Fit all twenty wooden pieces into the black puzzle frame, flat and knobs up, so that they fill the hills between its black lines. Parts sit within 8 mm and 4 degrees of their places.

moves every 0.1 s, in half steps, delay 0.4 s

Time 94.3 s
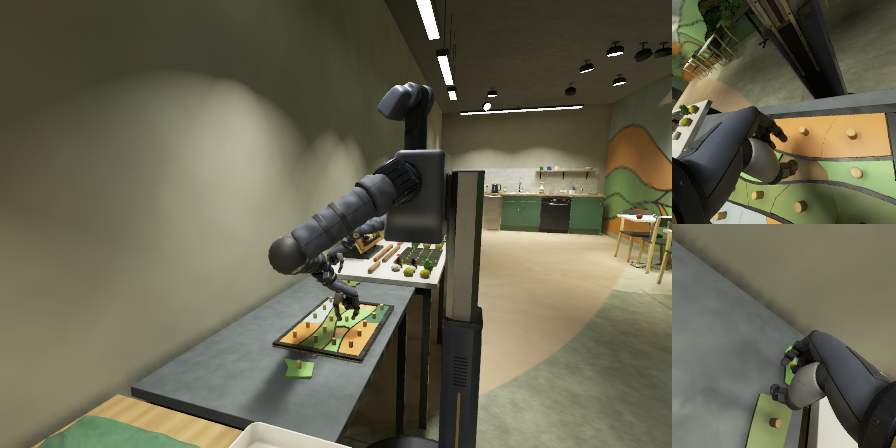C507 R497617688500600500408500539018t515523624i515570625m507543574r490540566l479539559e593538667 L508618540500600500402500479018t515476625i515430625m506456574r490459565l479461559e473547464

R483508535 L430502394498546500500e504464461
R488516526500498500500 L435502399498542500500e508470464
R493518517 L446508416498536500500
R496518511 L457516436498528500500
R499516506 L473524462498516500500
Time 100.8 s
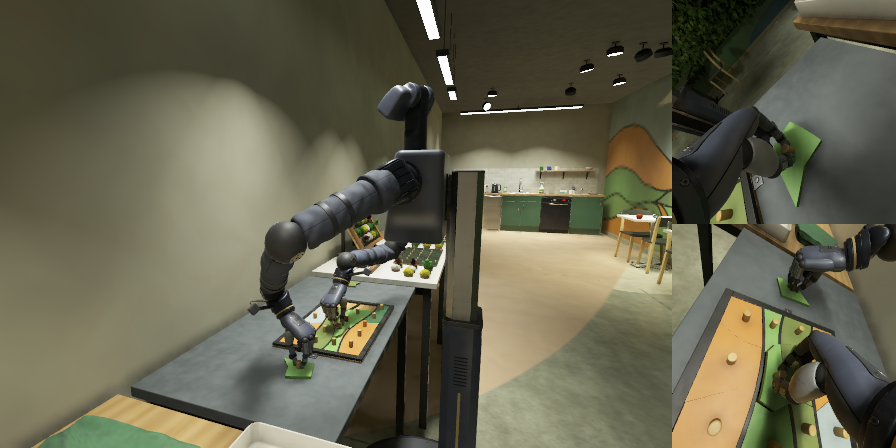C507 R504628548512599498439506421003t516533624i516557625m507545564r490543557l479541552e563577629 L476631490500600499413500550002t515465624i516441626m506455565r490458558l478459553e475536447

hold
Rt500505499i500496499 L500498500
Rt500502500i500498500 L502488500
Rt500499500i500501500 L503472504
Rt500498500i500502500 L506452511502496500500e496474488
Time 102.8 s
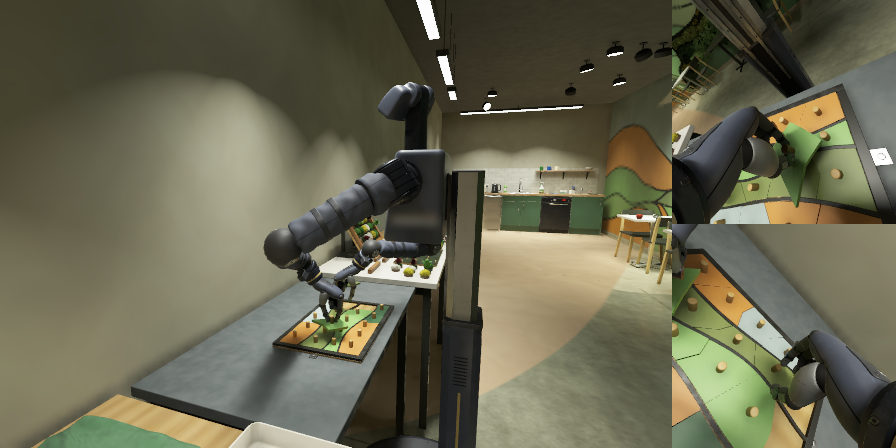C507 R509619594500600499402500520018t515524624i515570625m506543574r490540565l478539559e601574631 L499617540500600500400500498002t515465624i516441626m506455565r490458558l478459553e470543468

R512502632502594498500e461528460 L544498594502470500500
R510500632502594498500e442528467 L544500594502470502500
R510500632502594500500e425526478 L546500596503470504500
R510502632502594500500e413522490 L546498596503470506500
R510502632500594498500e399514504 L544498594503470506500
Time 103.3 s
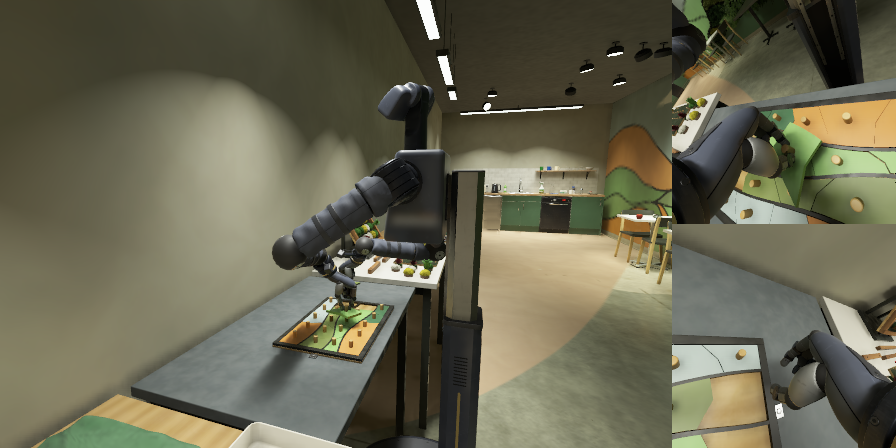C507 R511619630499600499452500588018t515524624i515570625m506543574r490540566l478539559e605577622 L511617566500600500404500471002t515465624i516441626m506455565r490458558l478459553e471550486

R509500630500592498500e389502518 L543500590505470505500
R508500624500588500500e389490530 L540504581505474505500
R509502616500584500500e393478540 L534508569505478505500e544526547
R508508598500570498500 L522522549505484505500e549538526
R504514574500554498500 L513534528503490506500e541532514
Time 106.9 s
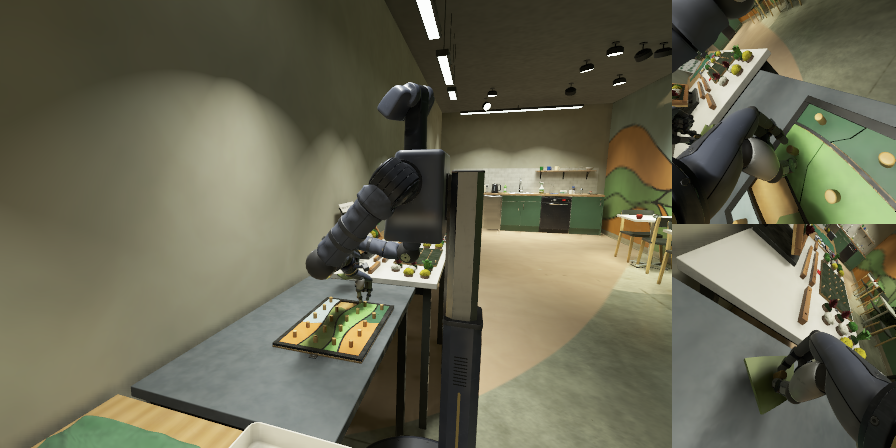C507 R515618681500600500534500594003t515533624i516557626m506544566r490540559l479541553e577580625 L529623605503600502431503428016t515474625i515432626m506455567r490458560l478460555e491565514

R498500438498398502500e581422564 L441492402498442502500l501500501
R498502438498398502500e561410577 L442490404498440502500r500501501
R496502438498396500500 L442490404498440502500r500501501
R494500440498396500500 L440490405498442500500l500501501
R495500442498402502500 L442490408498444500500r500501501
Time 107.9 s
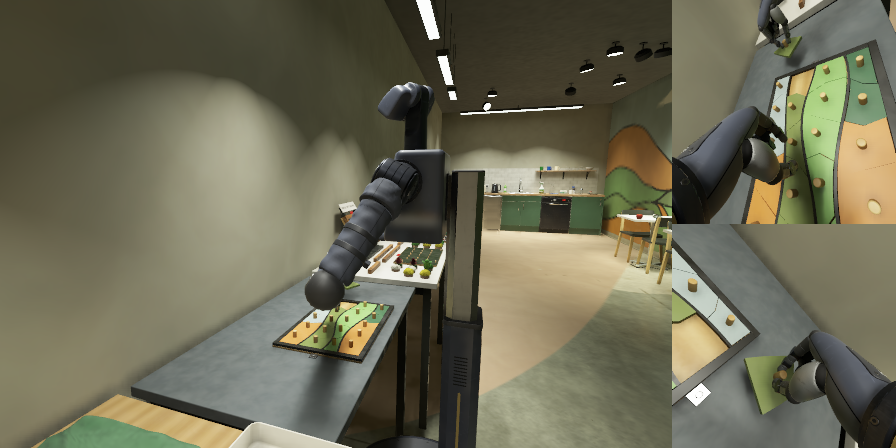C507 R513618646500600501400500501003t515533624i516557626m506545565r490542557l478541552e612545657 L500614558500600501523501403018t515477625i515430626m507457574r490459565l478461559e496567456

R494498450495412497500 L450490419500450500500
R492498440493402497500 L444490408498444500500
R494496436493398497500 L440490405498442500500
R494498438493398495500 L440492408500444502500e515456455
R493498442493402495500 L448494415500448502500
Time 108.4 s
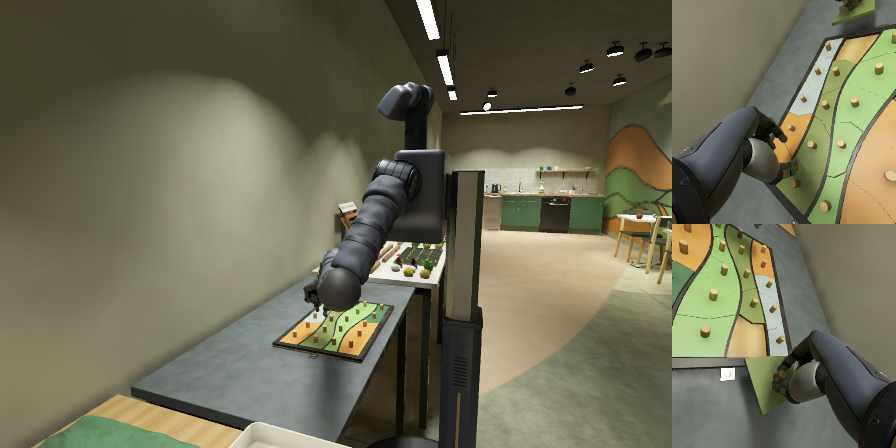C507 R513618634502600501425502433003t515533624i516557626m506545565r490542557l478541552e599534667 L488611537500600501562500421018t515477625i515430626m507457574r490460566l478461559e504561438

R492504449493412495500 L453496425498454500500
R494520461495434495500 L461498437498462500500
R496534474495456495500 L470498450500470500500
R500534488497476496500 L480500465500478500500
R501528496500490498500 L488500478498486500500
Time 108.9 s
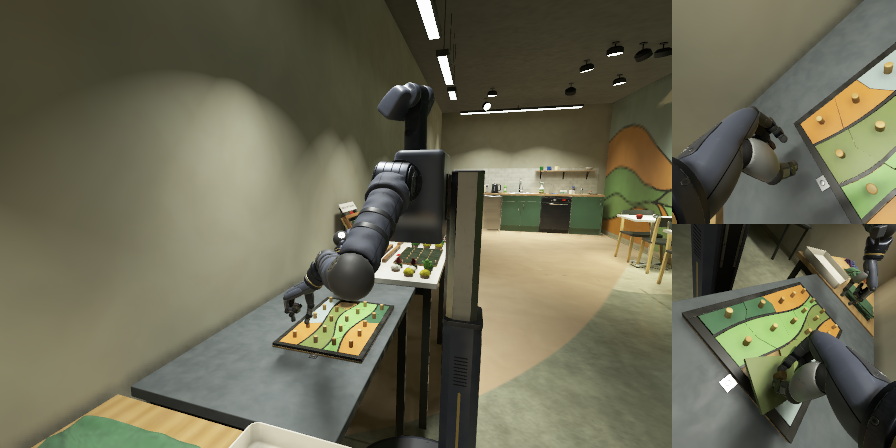C507 R512618618505600497509497400003t515533624i516557626m506545565r490542557l478541552e579550662 L472609513500600501592501462018t515477625i515430626m507457574r490460566l478461559e510549425

L494500491
R498504500
hold
hold
R500504500500502500500
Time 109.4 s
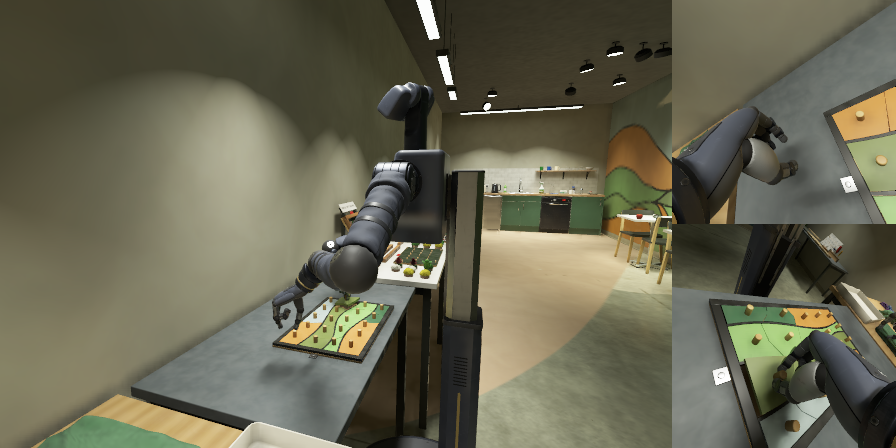C507 R512625612509599496538493408003t515533624i516557626m506545565r490542557l478541552e567558655 L466608503500600500599500483018t515477625i515430626m507457574r490460566l478461559e512544421

R500508502500502498500
R498510502
R496510503500500502500
R500514500504500512500
R506518497507500519500
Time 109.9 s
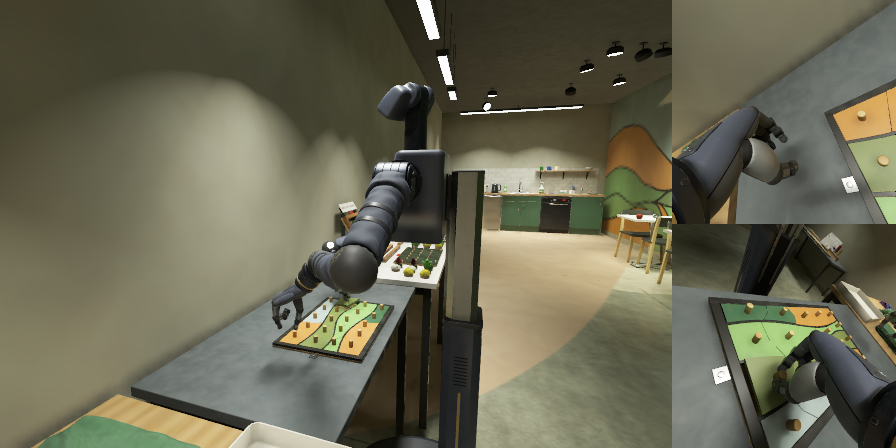C507 R511626613510599496537493407003t515533624i516557626m506545565r490542557l478541552e566558655 L466608502500600500599500483018t515477625i515430626m507457574r490460566l478461559e511545421

R506510497505500515500
hold
hold
R500502500
Rt501507498i501494498
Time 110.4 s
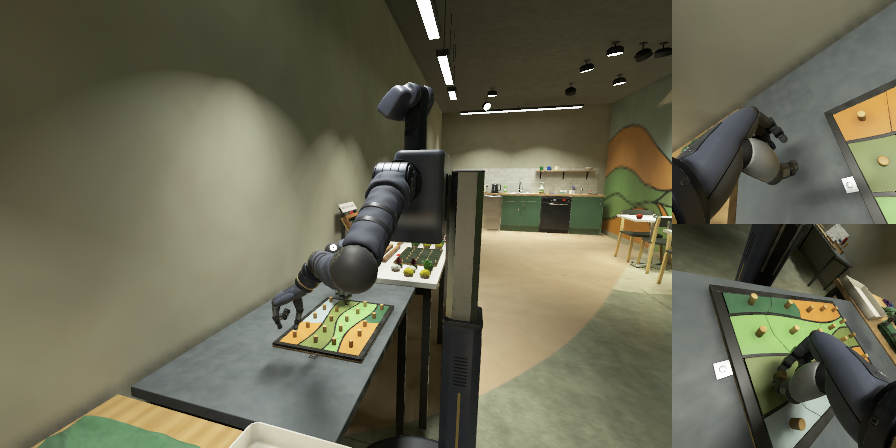C507 R511630613501600499537499407003t515533624i516557626m506545565r490542557l478541552e569559655 L466608503500600500599500483018t515477625i515430626m507457574r490460566l478461559e511545421

Rt500502500i500498500
R500504500t500499500i500501500
Rt500498500i500502500
R500498500t500497500i500503500
R500482502t500496500i499505500
R502462510500496500500t500491500i499512500m500499503r500499504l500500502
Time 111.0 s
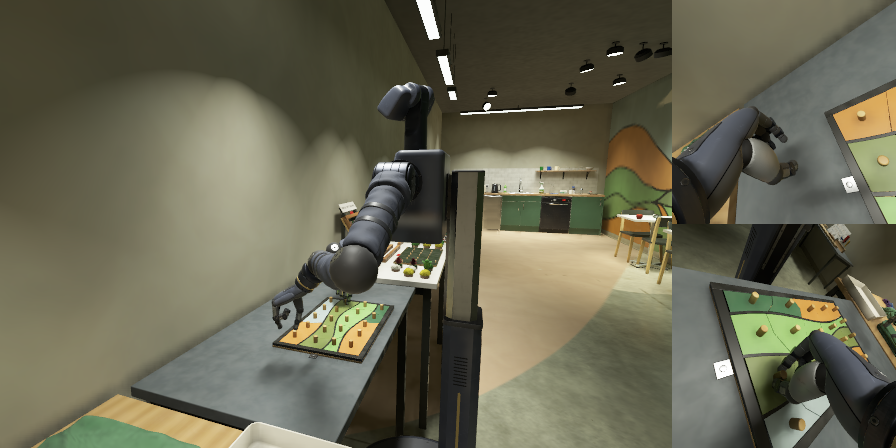C507 R511630613500600499537499407004t515532624i516557626m506545565r490542557l478541552e570558655 L466608503500600500599500483018t515477625i515430626m507457574r490460566l478461559e511545421

R508444535500484500500t500494500m500499505l501498505
R512434563500472500500t500497500i500507500m500501504
R516436587500462500500m500501504r500500502l500500503
R518448598502456500500m500500502r500500502l500500502
R517462590502458498500m500500502r500500502l500500502
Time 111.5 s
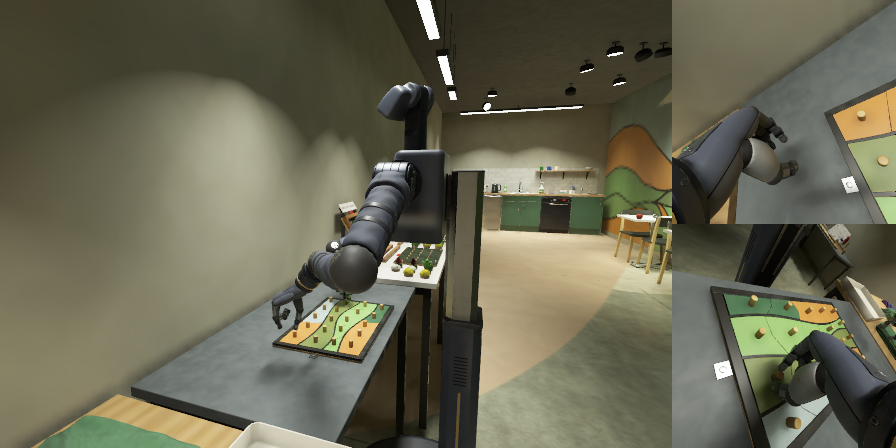C507 R511626613500600499538499408012t515527625i515563626m506545565r490542558l478541553e570557657 L466608503500600500599500483018t515477625i515430626m507457574r490460566l478461559e511545421

R514474575500464498500m500500502r500500502l501499502
R511486555500474500500m500500502r500500502
R508494535502484500500r500500502
R505498517502492498500m500500502
Rm500500501r500500501
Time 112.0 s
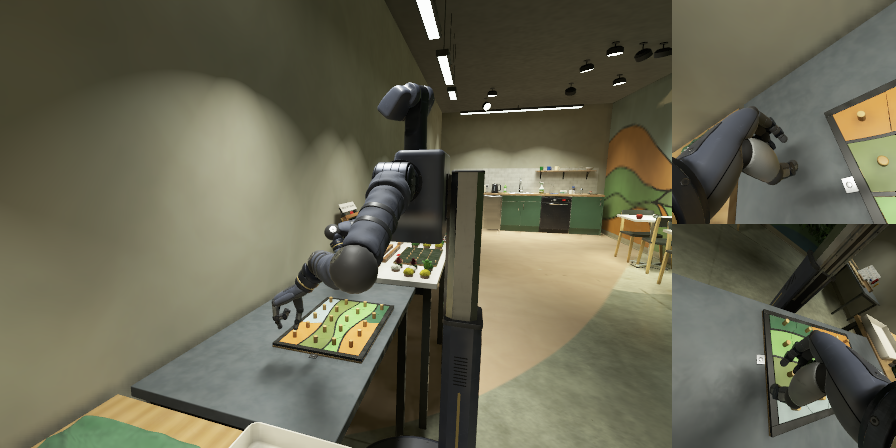C507 R516611635500600500567500425018t515524625i515570626m506544571r490541563l478540558e571546664 L466608503500600500599500483018t515477625i515430626m507457574r490460566l478461559e511545421

Rm500499501
hold
hold
hold
hold
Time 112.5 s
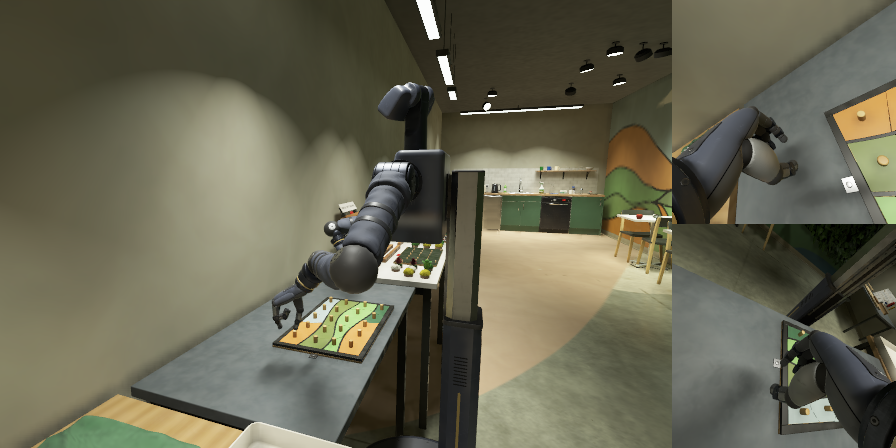C507 R518609644500600500576500436018t515524625i515570626m506544574r490541565l479539559e570543666 L466608503500600500599500483018t515477625i515430626m507457574r490460566l478461559e511545421

hold
hold
hold
hold
hold
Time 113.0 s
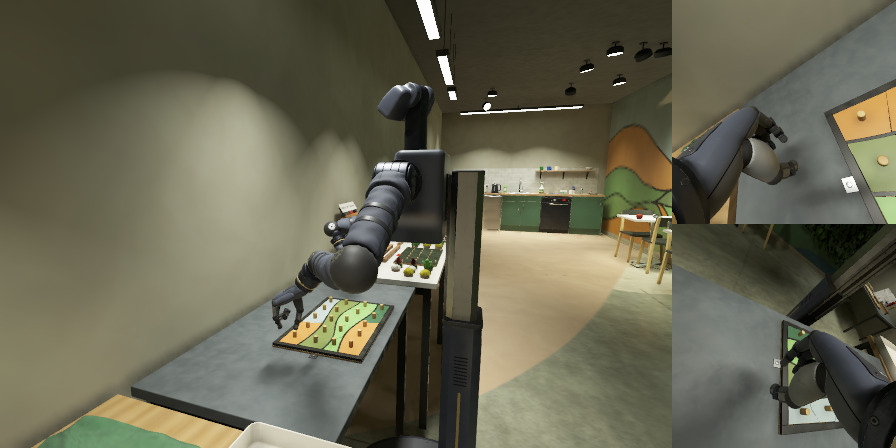C507 R518609644500600500576500435018t515524625i515570626m506543574r490541565l479539559e570544666 L466608503500600500599500483018t515477625i515430626m507457574r490460566l478461559e511545421

hold
hold
hold
hold
hold
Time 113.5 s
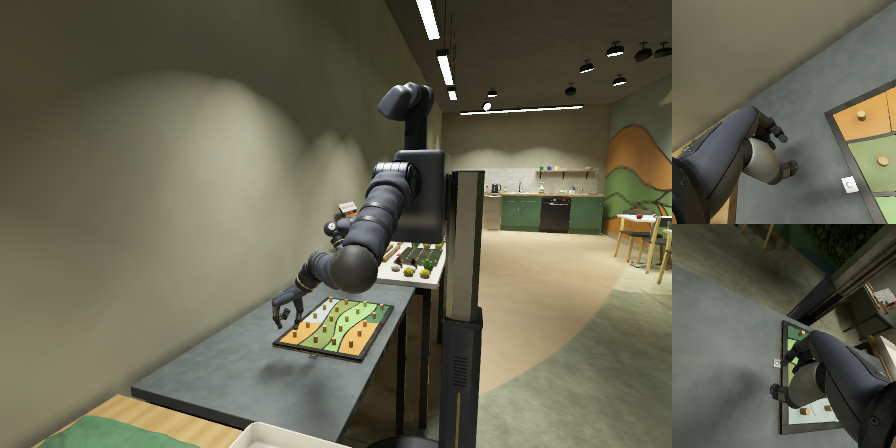C507 R517609644501600500576500435018t515524625i515570626m506543574r490541565l479539559e570544666 L466608503500600500599500483018t515477625i515430626m507457574r490460566l478461559e511545421

done
